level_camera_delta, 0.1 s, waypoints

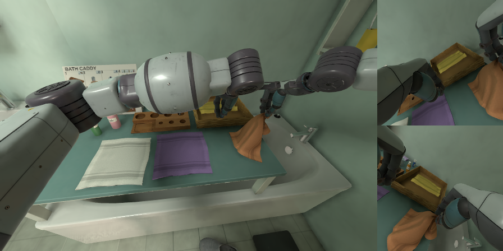R 335 335 474, 0 100 6, -11 -6 99, 0, tips 20 47 154, 31 66 155, 5 64 155. L 139 335 454, 0 100 6, 11 6 -99, 0, tips 21 -56 151, 30 -66 155, 6 -57 151. Base. Head -6 41. Camera 526, 0 66 75, 100 0 0

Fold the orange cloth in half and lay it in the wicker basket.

R499495503501500500500t506535484i498478490m501488493 L499497502500500500500t504475488i499523490m500503498 B500501500 E498499
